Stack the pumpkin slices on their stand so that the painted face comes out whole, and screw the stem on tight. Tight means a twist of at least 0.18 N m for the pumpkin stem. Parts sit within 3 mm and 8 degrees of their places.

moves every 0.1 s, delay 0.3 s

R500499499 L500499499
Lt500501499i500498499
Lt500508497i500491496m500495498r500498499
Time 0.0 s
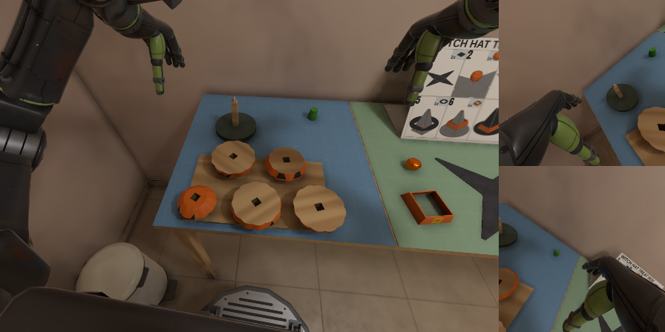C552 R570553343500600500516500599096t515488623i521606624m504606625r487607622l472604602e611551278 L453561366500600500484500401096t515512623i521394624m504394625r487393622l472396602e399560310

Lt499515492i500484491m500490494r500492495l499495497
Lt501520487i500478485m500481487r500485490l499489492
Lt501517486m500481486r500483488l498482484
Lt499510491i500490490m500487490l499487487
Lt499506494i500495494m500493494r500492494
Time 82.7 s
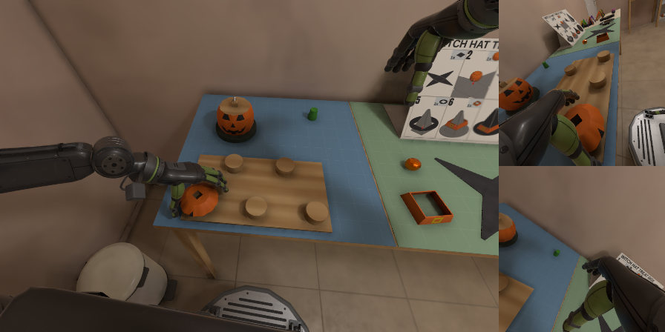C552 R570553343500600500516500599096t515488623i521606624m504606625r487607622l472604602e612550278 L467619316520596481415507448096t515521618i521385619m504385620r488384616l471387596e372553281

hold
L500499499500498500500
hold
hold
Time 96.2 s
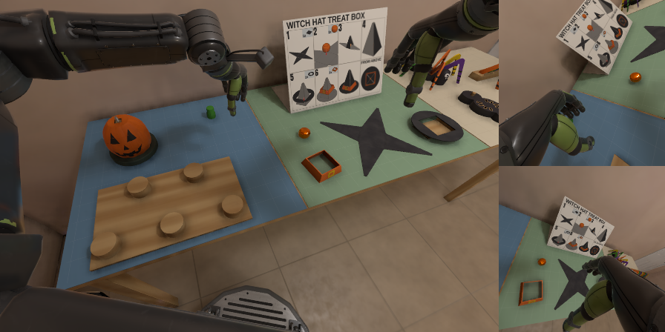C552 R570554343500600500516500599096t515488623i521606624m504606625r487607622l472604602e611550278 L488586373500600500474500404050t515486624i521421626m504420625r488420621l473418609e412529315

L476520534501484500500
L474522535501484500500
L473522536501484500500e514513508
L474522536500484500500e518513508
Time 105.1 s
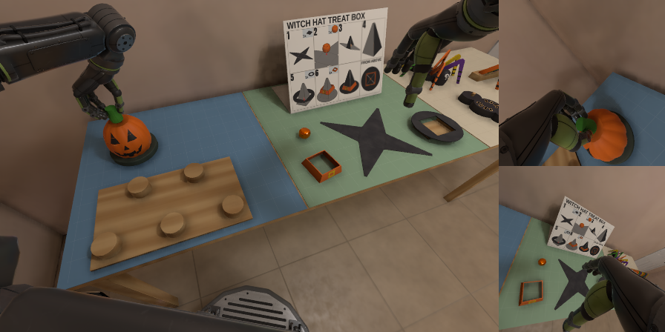C552 R570554343500600500516500599096t515488623i521606624m504606625r487607622l472604602e612551277 L404588370500600500600500506022t516475624i522438626m504437625r488444622l472443609e393533304

L501499497500553499500i499509497e468507465
L501499498500554500500t497492498e469509462
L501499498500554500500e472514462
L500498498501554500500e476516464
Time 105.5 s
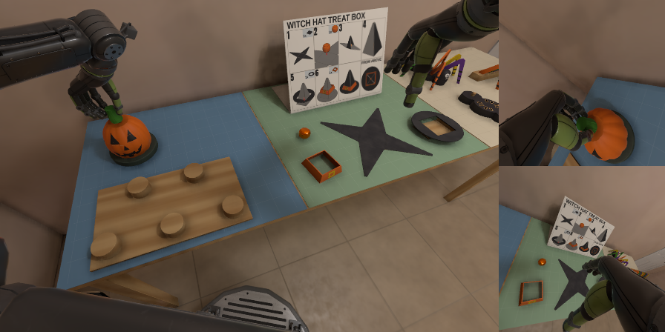C552 R570554343500600500516500599096t515488623i521606624m504606625r487607622l472604602e612551277 L405588370501600500585499448022t517474624i521437626m504437625r488444622l472443609e382535293

L499498497501551500500
L499498497501548500500
L499498498500545500500
L499498499500543500500
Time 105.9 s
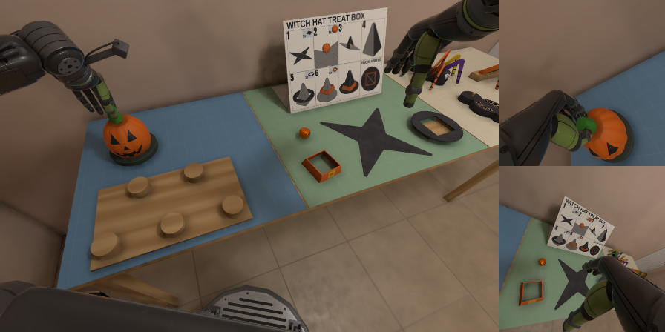C552 R570554343500600500516500599096t515488623i521606624m504606625r487607622l472604602e612551277 L405588370500600500533500405022t516474624i521436626m504437625r488444622l472443609e372541279

L499498499501542499500t498494499
L498498499501541499500
L498498499501541500500
L499499499500544500500
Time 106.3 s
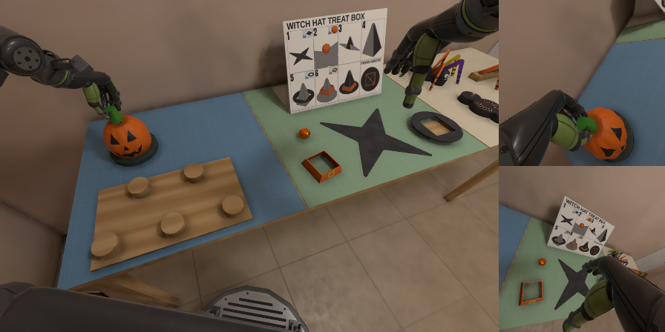C552 R570554343500600500516500599096t515488623i521606624m504606625r487607622l472604602e612551277 L405588370500600499468499405022t516473624i521436626m504437626r488444622l472443609e371543277

L499500500500548500500
L500500500500551499500
L500500500500553499500
L500499499501545499500
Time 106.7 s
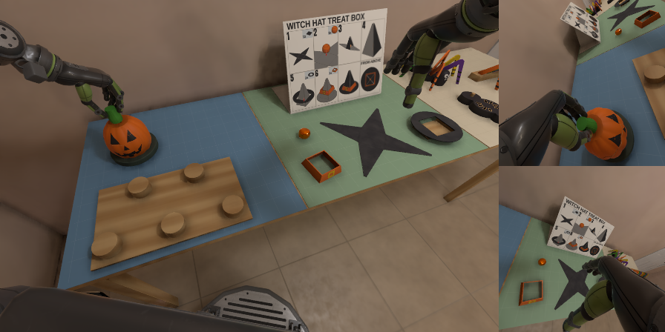C552 R570554343500600500516500599096t515488623i521606624m504606625r487607622l472604602e612551278 L405588370500600499418499443022t516474624i521436626m504437625r488444622l472443609e376543287

L500499499501525500500
L500499499500508500500
hold
hold
